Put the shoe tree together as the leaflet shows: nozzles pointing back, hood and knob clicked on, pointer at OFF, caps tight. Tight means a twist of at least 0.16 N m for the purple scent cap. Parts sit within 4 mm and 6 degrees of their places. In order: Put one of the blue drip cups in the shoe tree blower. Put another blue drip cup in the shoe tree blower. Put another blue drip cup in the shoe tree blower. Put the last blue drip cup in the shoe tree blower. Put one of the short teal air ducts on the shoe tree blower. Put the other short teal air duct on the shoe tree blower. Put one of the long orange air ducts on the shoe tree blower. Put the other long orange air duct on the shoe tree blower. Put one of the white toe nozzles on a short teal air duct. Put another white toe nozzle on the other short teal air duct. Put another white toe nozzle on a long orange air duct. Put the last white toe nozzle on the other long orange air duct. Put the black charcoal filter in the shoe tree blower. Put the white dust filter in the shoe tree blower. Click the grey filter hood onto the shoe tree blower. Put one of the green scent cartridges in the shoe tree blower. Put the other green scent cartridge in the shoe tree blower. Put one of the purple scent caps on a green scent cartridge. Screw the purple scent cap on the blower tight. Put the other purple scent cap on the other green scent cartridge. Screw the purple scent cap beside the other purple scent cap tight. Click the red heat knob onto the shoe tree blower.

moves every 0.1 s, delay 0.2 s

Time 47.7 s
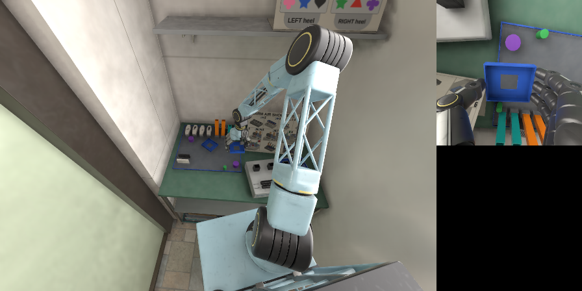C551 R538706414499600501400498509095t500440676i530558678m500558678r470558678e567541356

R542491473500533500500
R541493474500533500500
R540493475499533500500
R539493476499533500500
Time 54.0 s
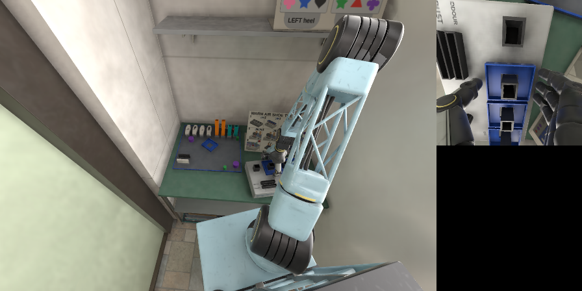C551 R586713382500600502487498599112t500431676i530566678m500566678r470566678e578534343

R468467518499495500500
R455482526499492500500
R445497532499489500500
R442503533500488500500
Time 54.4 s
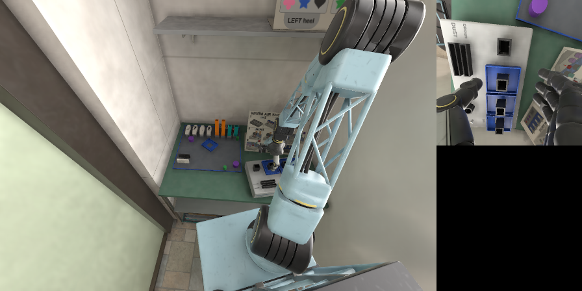C551 R575700388500600501481499598112t500431676i530566678m500566678r470566678e569527338

R442504532500487500500
R443505533500487500500
R442507533500487500500
R441511532500488501500
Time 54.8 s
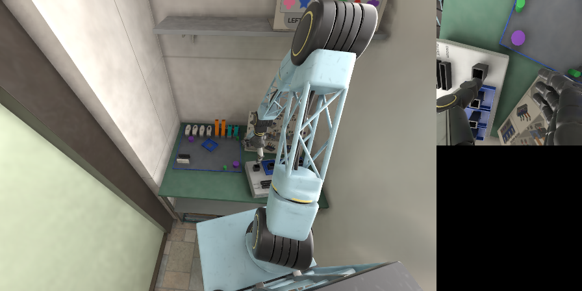C551 R552701402500600501464499593112t500431676i530566678m500566678r470566678e557530346

R442513532501488501500
R444514533501487500500
R445514533501487500500
R445513534501487500500
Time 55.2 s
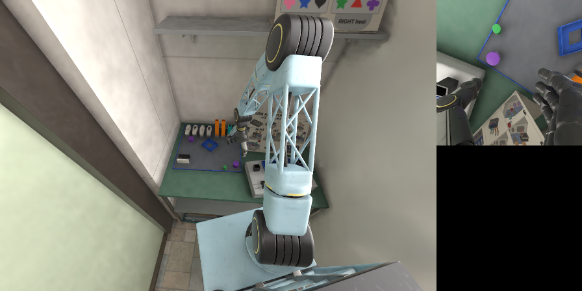C551 R529706415500600500448500586112t500431676i530566678m500566678r470566678e545539356

R445513534501487501500
R444513534501487501500
R444514533501488500500
R445515533501489500500
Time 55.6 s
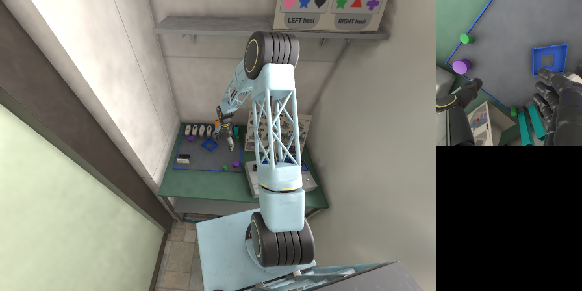C551 R507712429499600500434499575112t500431676i530566678m500566678r470566678e535549365

R452520529501491500500
R462526523501494501500
R477528513501496501500
R491525506
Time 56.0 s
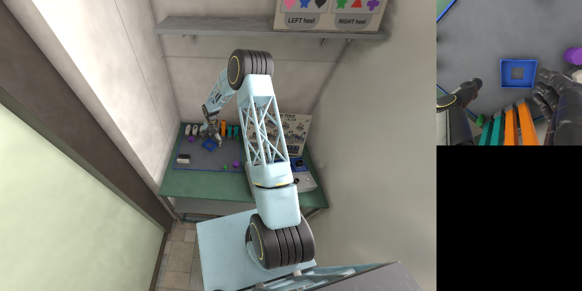C551 R487720440500600500425500566112t500431676i530566678m500567678r470566678e524563373

R500515501
hold
hold
hold
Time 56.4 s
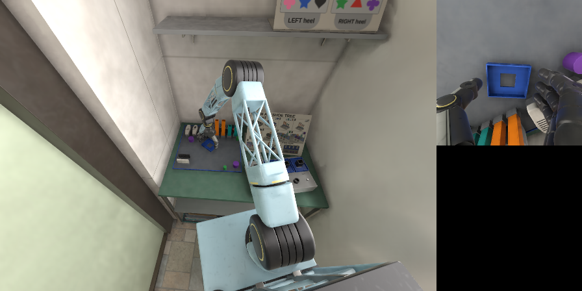C551 R484727442499600501423499564112t500431676i530566678m500567678r470566678e522569376

hold
hold
R501502499
R501504498500501500500
R501505497
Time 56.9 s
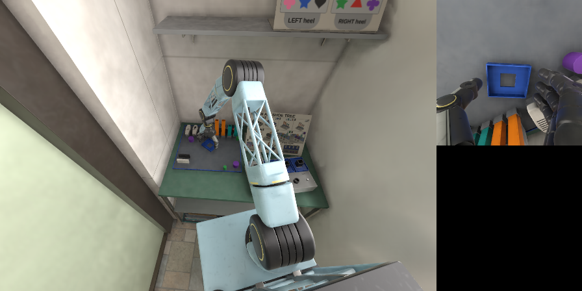C551 R485727442499600501424499564112t500431676i530566678m500567678r470566678e522569376

R501505498
R500505499
R500506499
R500506499
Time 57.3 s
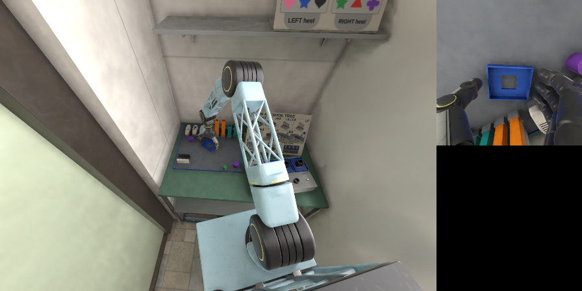C551 R485729441499600501424499565112t500431676i530566678m500567678r470566678e522570377

R500506499
R500504500
hold
hold
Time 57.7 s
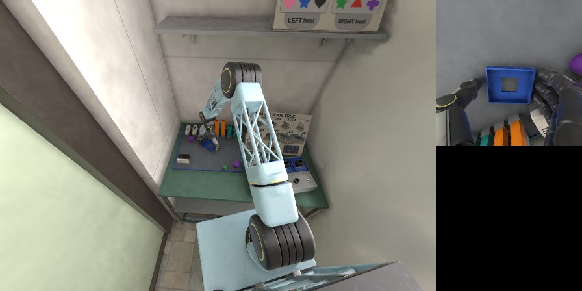C551 R485731441499600501424499565112t500431676i530566678m500567678r470566678e521571377

hold
R500501501
R499502502
R499502502
R500501501
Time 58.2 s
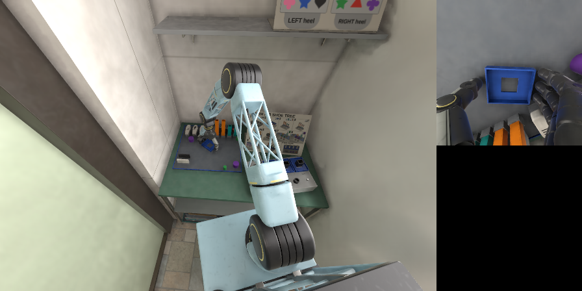C551 R485732441499600501424499565112t500431676i530566678m500567678r470566678e521572378

hold
hold
hold
Rt500503500i500498500m500499500r500499500
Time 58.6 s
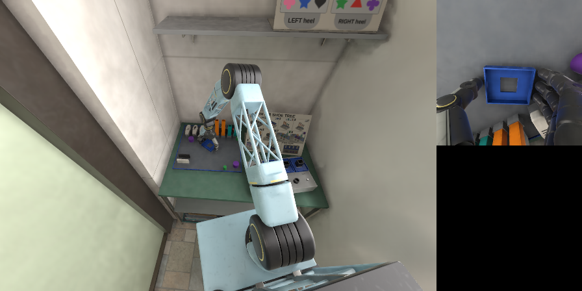C551 R485732441499600501424499565111t500432676i530566678m500566678r470566678e521572378

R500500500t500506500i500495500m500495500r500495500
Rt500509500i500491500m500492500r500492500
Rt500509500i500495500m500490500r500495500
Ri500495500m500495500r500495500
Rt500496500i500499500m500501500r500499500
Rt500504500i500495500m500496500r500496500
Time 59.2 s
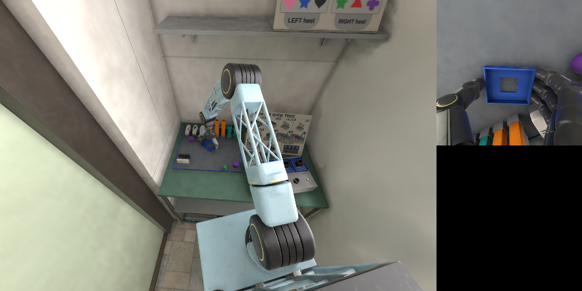C551 R485732441499600501424499565097t500439676i530560678m500559678r470560678e521572378

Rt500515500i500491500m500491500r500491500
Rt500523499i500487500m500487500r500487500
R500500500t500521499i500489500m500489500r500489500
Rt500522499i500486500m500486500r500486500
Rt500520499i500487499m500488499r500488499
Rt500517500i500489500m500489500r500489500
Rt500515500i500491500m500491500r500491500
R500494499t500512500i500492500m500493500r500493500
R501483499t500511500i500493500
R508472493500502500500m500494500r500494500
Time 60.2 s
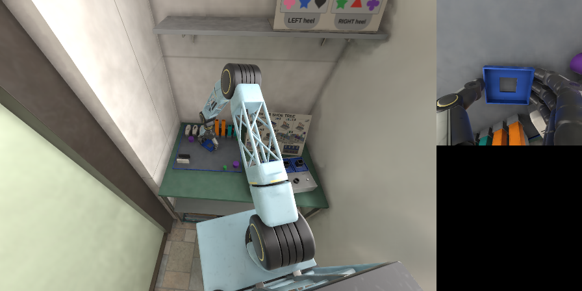C551 R485732441499600501424499565095t500438676i530556678m500556678r470557678e521572378

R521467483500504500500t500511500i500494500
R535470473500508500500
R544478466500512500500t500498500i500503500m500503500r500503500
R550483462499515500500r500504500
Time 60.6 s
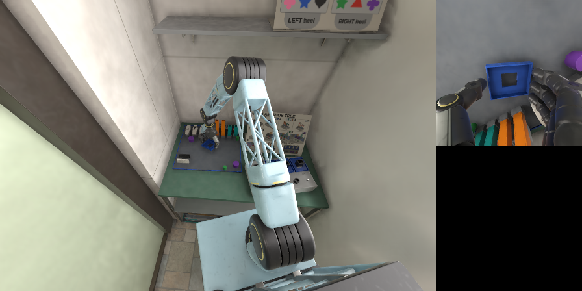C551 R490721437499600501427498568083t500446676i530551678m500552678r470552678e526559371

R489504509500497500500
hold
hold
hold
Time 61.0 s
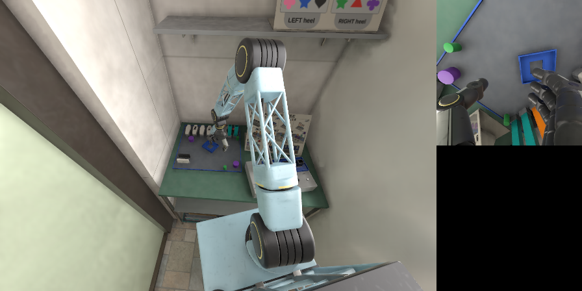C551 R494717434498600503430496572089t500443676i530555678m500555678r470555678e525558371

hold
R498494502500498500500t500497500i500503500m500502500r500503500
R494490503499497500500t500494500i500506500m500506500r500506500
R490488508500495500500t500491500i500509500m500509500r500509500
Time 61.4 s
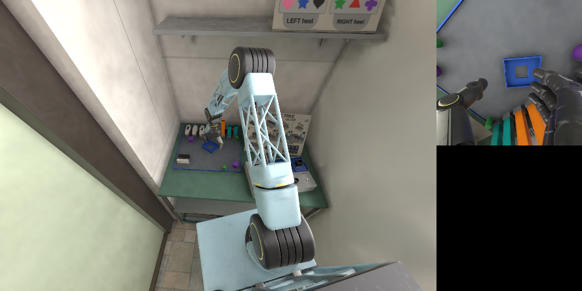C551 R494719434499600502429498571090t500442676i530555678m500555678r470555678e527557370

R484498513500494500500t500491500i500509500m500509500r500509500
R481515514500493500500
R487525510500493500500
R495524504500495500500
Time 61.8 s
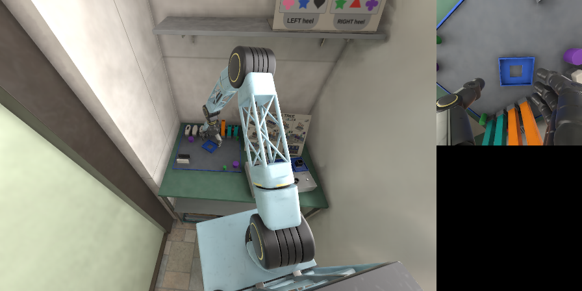C551 R489716438499600501424498565108t500434676i530565678m500565678r470565678e526560371

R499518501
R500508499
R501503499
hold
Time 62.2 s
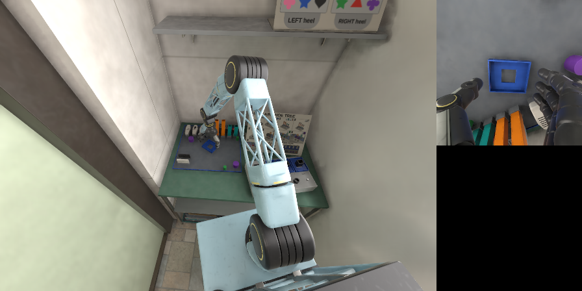C551 R487725439499600501421499561111t500432676i530566678m500566678r470566678e524566375

hold
R500500500
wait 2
R500501500
R500503500
R500505500
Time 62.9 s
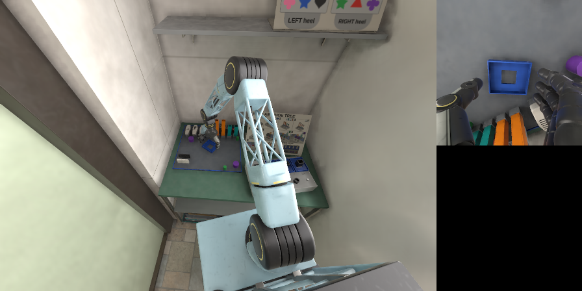C551 R487725439499600501421498561111t500432676i530566678m500566678r470566678e524566375

R501506501
R501506501499499501500
R501506500
R500506500500500500500
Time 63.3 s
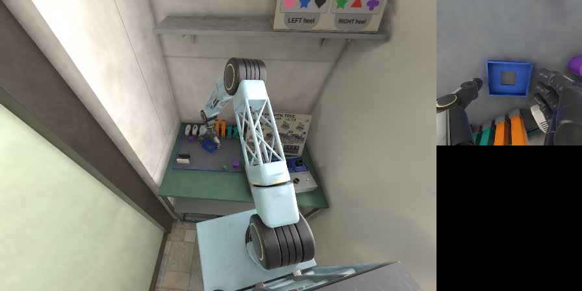C551 R487727440499600501421498561111t500432676i530566678m500566678r470566678e524568376

R499506500
R499506500
R501507500
R500506500
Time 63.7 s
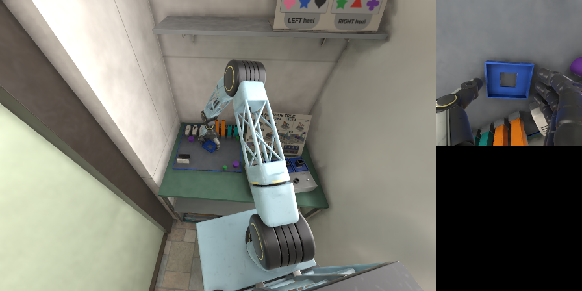C551 R487729440499600501420498561111t500432676i530566678m500566678r470566678e524569377

R499504500
hold
hold
hold
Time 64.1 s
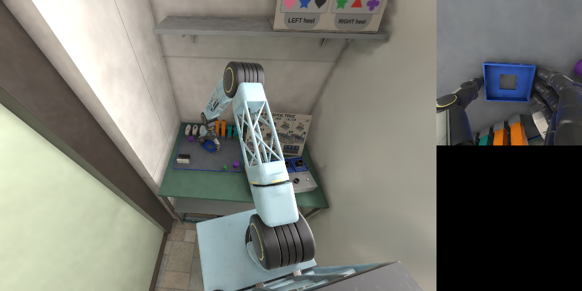C551 R487732440499600501421498561111t500432676i530566678m500566678r470566678e523571378

Rt500503500
Rt500506500i500496500m500497500r500496500
Ri500493500m500493500r500493500
Rt500503500i500490500m500490500r500490500
Ri500495500m500496500r500495500
Rt500501500i500496500m500496500r500495500
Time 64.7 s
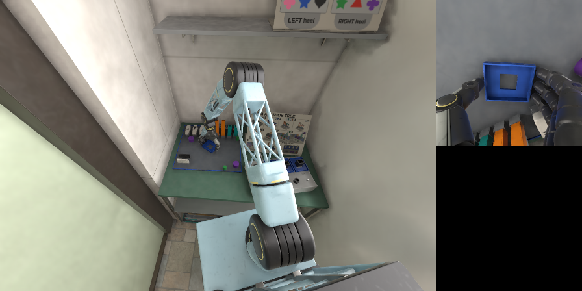C551 R487732440499600501421498561100t500437676i530560678m500560678r470560678e523571378

Rt500503500r500498500
Rt500513500i500493500m500493500r500493500
Rt500522500i500489500m500489500r500489500
Ri500489500
Rt500522498i500486499m500487499r500487499
Rt500519499i500488500r500488500
Rt500517499i500489499m500489499r500489499
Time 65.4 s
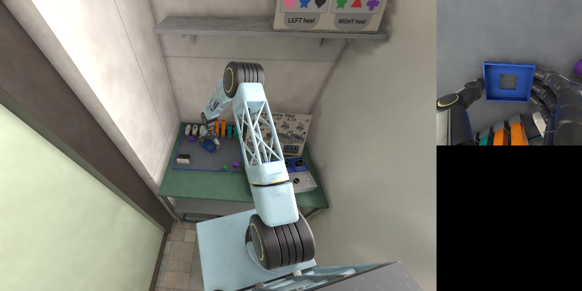C551 R487732440499600501421498561094t500438676i530556678m500556678r470555678e523571378

Rt500515500i500491500m500491500r500491500
R501497500t500512500i500493500m500493500r500493500
R502488499t500511500i500494500m500494500r500494500
R505478496500501500500t500510500r500495500
R515469487500504500500t500509500m500495500
R528468477500507500500i500495500
R542473468500511500500
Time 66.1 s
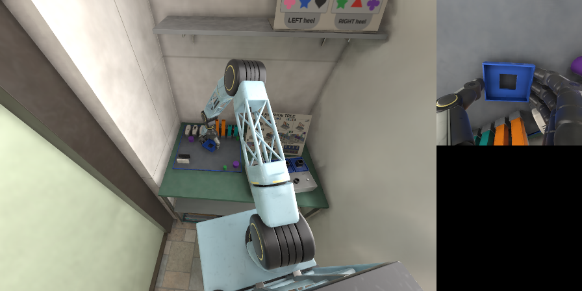C551 R488726439499600501421498561095t500437676i530556678m500556678r470556678e525564374

R550480462499515500500
R554484459499517500500
R554483459499517500500
R554481458499516500500
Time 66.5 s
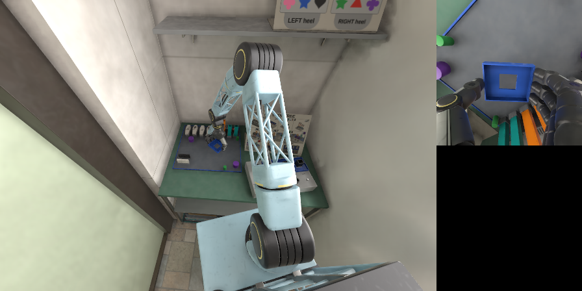C551 R503717428499600502430498572095t500437676i530556678m500556678r470556678e532552367

R553480458499516500500r500496500
R553481460499516500500
R553482462499517500500
R553482462498517500500
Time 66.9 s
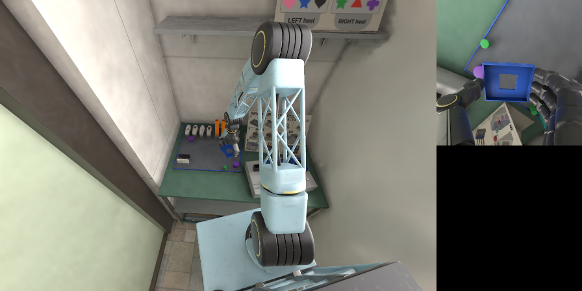C551 R527708409498600502451497587095t500437676i530556678m500556678r470556678e544536353

R553483460499516500500
R552484458499516500500
R549488460499515499500
R543498466499511499500
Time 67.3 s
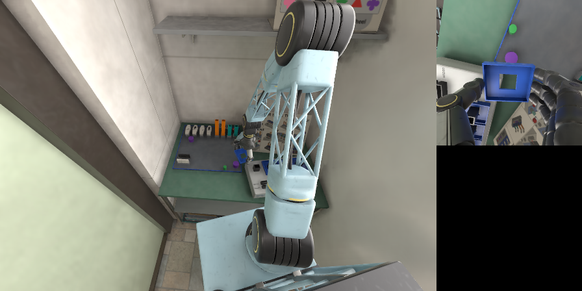C551 R548701393498600502473497596095t500437676i530556678m500556678r470556678e555526340

R533510474499506500500
R518518486
R506519495
R499512499499500499500
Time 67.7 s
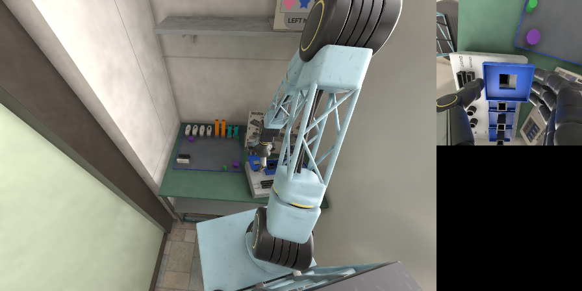C551 R563701381499600502486498599095t500437676i530556678m500556678r470556678e561524336

hold
hold
hold
hold
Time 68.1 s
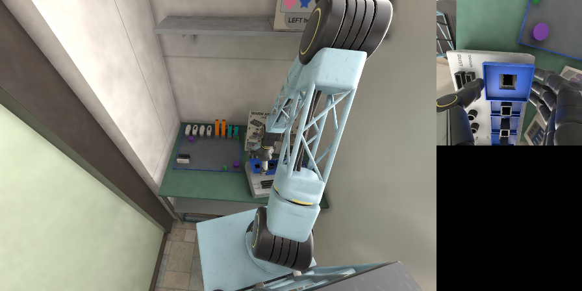C551 R564706379499600501487499599095t500437676i530556678m500556678r470556678e562527340

R497499500
R495497500
R495497500
hold
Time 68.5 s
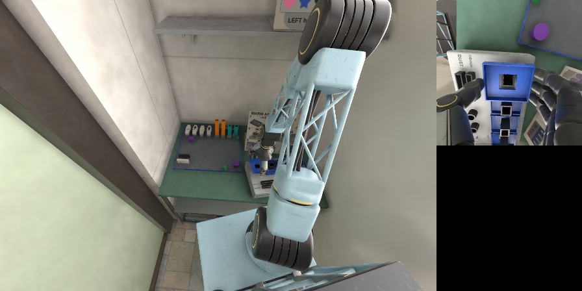C551 R563706379499600501487499599095t500437676i530556678m500556678r470556678e561527340

hold
hold
hold
R500501499
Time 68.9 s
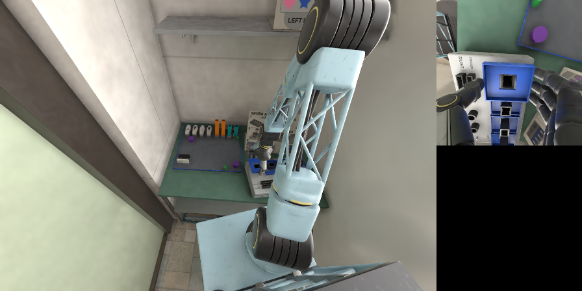C551 R563705379499600501487499599095t500437676i530556678m500556678r470556678e560527340

R501502499
R501503500
R500504500
R500506500
R500506499
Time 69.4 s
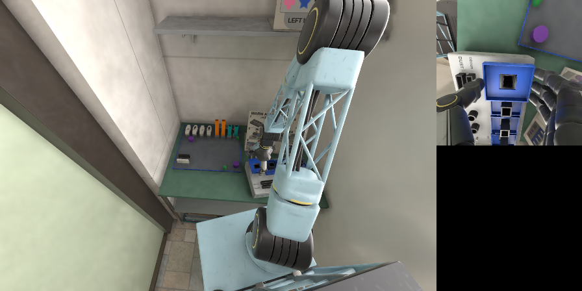C551 R563706379499600501487499599095t500437676i530556678m500556678r470556678e561528341

R500499500
hold
hold
hold
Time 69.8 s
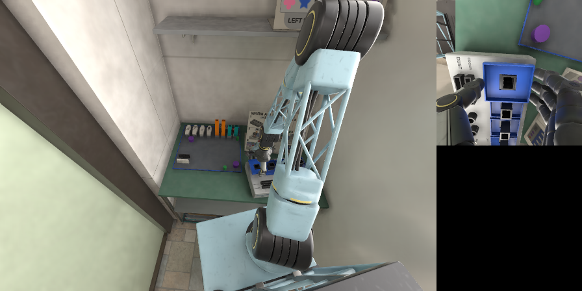C551 R563707379499600501487499599095t500437676i530556678m500556678r470556678e560528341

hold
hold
hold
R500498499
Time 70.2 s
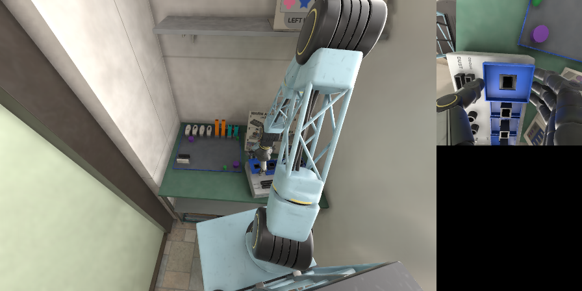C551 R563706379499600501487499599095t500437676i530556678m500556678r470556678e561528341

R500497498
R501498498500500502500
R502500500499500505500
R502503501
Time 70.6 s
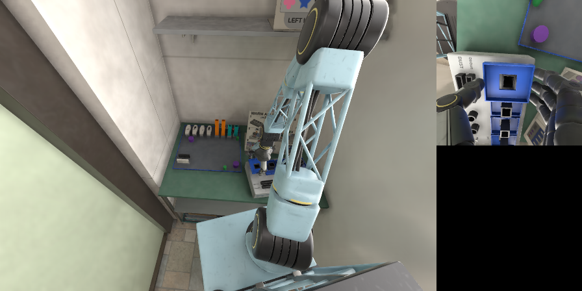C551 R563706379499600501486499599095t500437676i530556678m500556678r470556678e562527340

R501504500
R499506499
R500506500
R501506500
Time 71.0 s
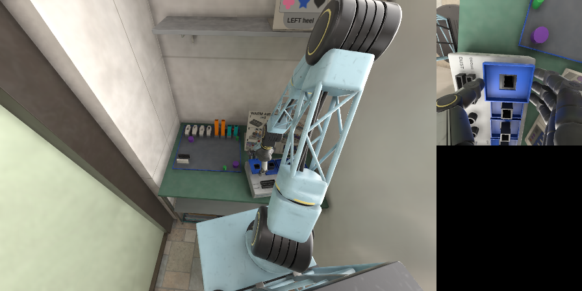C551 R563707379495600500487499599095t500437676i530556678m500556678r470556678e567529341

R500506500
R499506500
R500506500
R500506500
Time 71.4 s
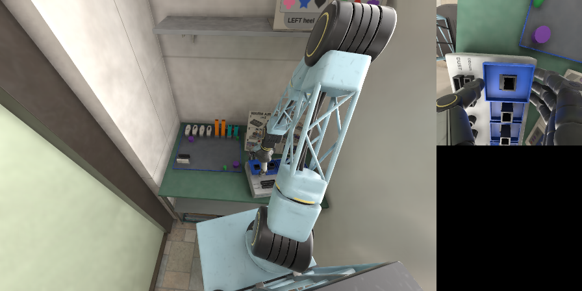C551 R563710379495600500487499599095t500437676i530556678m500556678r470556678e568531343

R500506499
R501506499
R501506500
R501506500
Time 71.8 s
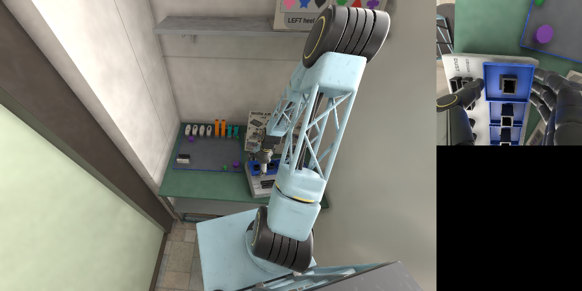C551 R563712379495600500487499599095t500437676i530556678m500556678r470556678e568532345

R500506500
R500505499
R500505500
R500506500
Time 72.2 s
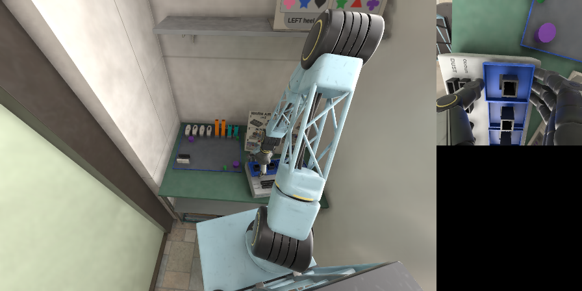C551 R563715379495600500487499599095t500437676i530556678m500556678r470556678e568534347

R500506500
R500504499
R500499500
R500499500
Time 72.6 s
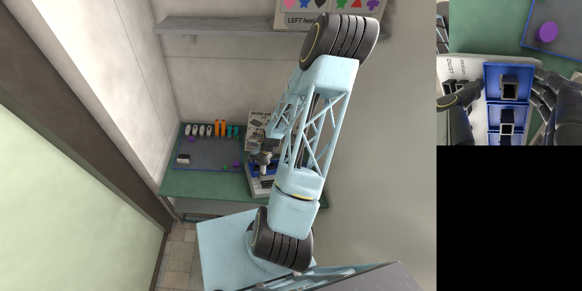C551 R563716379495600501487498599095t500437676i530556678m500556678r470556678e568535349

R500500500
hold
hold
hold
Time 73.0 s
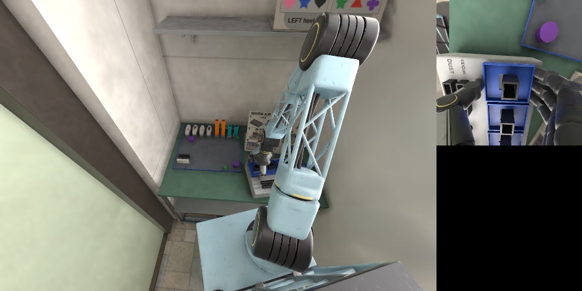C551 R563716379495600501487499599096t500437676i530556678m500556678r470556678e568535348

R500499500t500504500i500498500m500498500r500497500
Rt500499500i500499500m500499500r500499500
R500499500i500501500m500501500r500501500
hold
Rt500499500i500502500m500502500r500502500
Rr500502500
Rt500495500i500505500m500505500r500505500
Rt500494500i500508500m500509500r500509500
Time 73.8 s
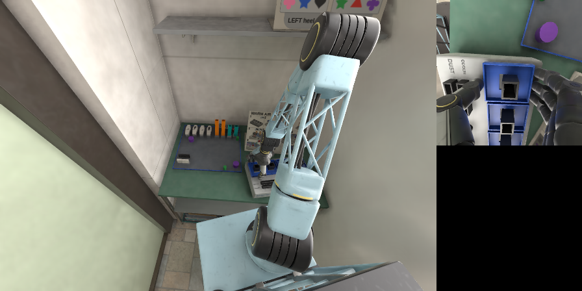C551 R563716379495600500487499599099t500435676i530558678m500558678r470558678e568535348

Rt500496500
Rt500507500i500498500m500498500r500498500
R500500501t500511500
R499500502t500509500
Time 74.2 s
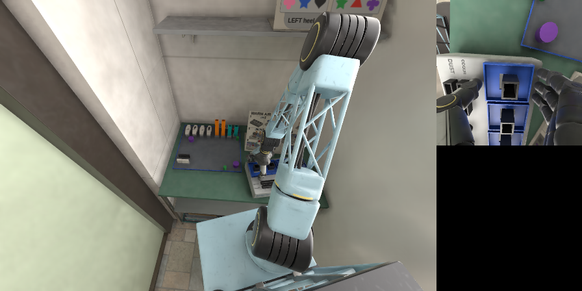C551 R563716379495600500487499599111t500431676i530565678m500566678r470566678e568535348

R499500502t500499500i500495500m500495500r500495500
R499500502i500499500m500499500r500499500
Rt500505501i500497500m500496500r500496500
Rt500518500i500491500m500490500r500490500
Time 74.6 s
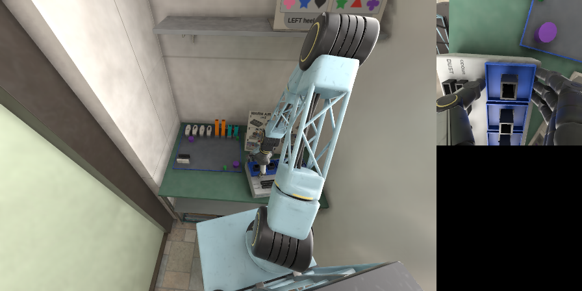C551 R563716379495600500487499599099t500437676i530560678m500560678r470560678e568535348

Rt500526499i500486500m500486500r500486500
Rt500523499m500488500r500488500
Rt500521499m500488500r500488500
Rt500519499i500489500m500489500r500489500
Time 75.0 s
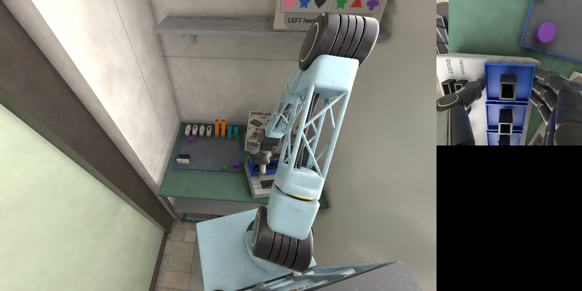C551 R563716379495600500487499599095t500439676i530557678m500557678r470557678e568535349

Rt500516499i500491500m500491500r500491500
Rt500514499i500492500m500492500r500492500
Rt500512500i500493500m500493500r500493500
Rt500507500i500496500m500496500r500496500
R500499500t500501500i500499500m500499500r500499500
Rt500500501i500501500m500501500r500501500
R499499500t500500501
Ri500501500m500501500r500501500
Rt500500499i500502500m500502500r500502500
Rt500496499i500505500m500505500r500505500
Rt500493499i500507500m500507500r500508500
Rt500494500m500506500r500506500
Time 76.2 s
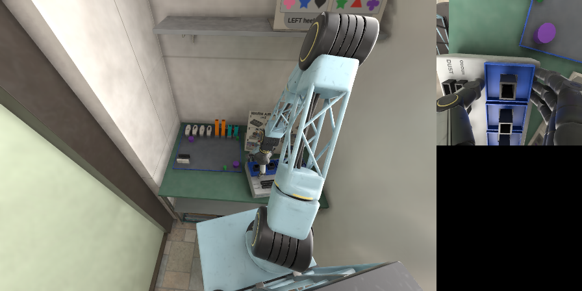C551 R563716379495600500487499599101t500436676i530560678m500560678r470560678e568535348

Rt500497500
hold
R501498500
R501494500i500501500
R501491500
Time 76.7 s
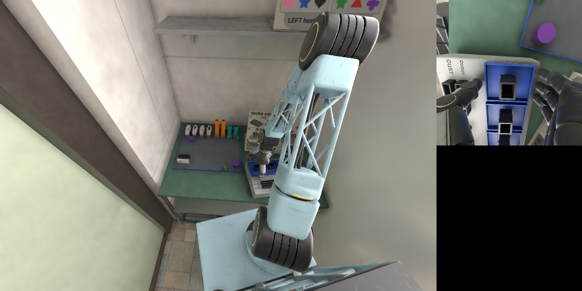C551 R563716379495600500487499599111t500431676i530566678m500566678r470566678e568535348

R501490500
R501492501
hold
hold
